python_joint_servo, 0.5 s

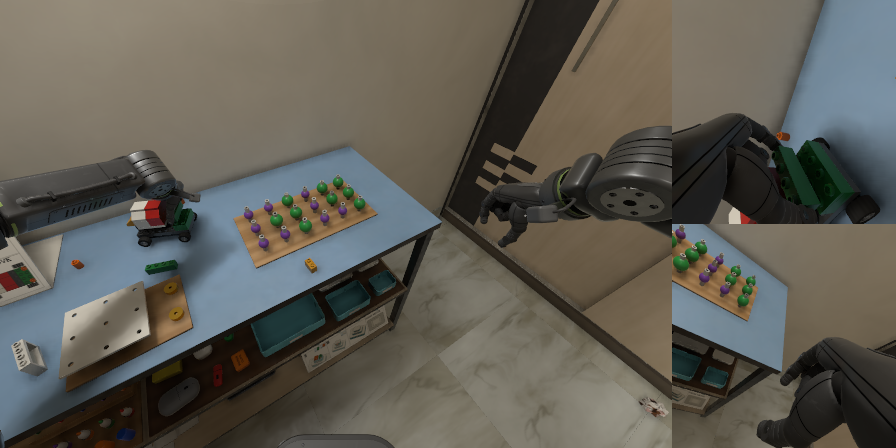R joints 88 81 -72 134 75 -74 44, 432 -270 205, 0 -1 -100, 99 17 -1, 26, tips 13 13 105, 13 66 105, 5 37 62, -8 33 56, -18 33 50. L joints 98 55 -115 83 54 -57 47, 621 415 76, -6 34 -94, -99 -16 1, 40, tips 13 -3 105, 13 -74 105, 5 -37 52, -8 -35 47, -18 -35 43. Torso joints 635. Base. Head 0 46. Camera 134 0 526, 70 0 -72, 0 -100 0
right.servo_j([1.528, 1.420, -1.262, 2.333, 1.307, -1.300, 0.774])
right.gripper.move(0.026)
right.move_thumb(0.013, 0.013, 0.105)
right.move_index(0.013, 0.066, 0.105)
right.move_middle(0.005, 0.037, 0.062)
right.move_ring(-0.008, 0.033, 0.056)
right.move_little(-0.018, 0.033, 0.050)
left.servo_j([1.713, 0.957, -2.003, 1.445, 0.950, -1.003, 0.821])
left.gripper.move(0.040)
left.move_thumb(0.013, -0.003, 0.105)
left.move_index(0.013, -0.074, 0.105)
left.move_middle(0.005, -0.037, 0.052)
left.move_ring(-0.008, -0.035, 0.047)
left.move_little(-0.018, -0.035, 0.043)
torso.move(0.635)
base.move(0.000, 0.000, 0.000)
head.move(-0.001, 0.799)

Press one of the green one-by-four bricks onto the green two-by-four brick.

right.servo_j([1.528, 1.417, -1.262, 2.332, 1.306, -1.300, 0.774])
right.move_index(0.013, 0.065, 0.105)
right.move_ring(-0.008, 0.033, 0.055)
left.servo_j([1.686, 0.948, -2.005, 1.428, 0.934, -0.984, 0.836])
left.gripper.move(0.024)
left.move_thumb(0.014, -0.024, 0.103)
left.move_index(0.015, -0.053, 0.103)
left.move_ring(-0.009, -0.035, 0.047)
left.move_little(-0.018, -0.035, 0.042)
